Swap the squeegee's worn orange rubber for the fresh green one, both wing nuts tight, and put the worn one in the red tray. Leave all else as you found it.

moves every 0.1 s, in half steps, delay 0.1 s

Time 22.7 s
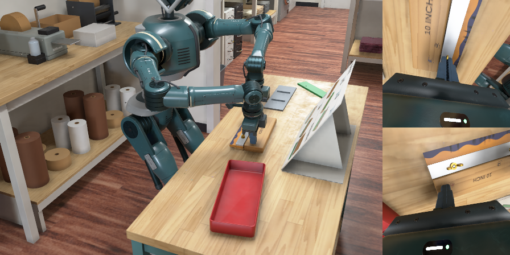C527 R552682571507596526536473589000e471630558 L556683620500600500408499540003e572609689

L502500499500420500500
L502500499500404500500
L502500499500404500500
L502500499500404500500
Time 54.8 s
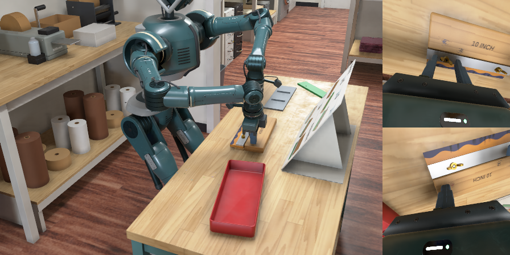C527 R552682571508596526536473589000e471630558 L554682618499600500436499423043e571604688

L500500500499604498500
L500500500500604500500e503508501
L502502499500604500500
L501502497500604500500
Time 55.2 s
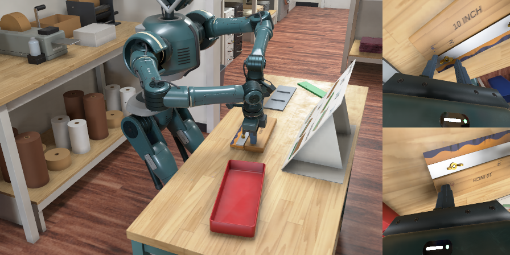C527 R552682571508596526536473589000e471630558 L555682619500600500402500481043e572606689

L499502498500604500500
L500500500500604500500
L500500500500596500500
L500500500500560500500
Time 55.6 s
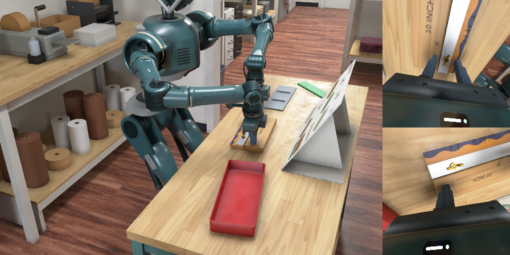C527 R552682571508596526536473589000e471630558 L556682620500600500416500554043e573609689

L500502500500522500500
hold
hold
L501500497500500500460
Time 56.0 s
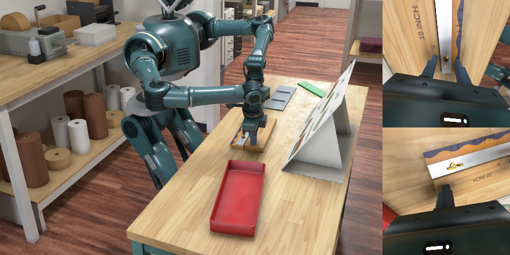C527 R552682571508596526536473589000e471630558 L556682620500600500422500562043e573610690

L501500497500500500460
L500500500500500500461
hold
hold
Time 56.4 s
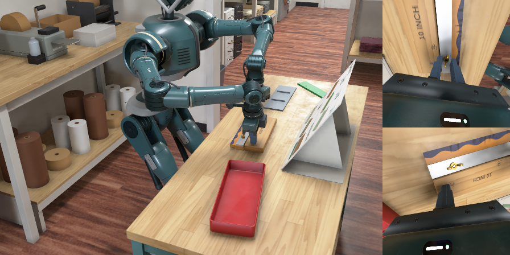C527 R552682571508596526536473589000e471630558 L556682620500600500422500562008e573610690

hold
hold
hold
L500500500500492500500
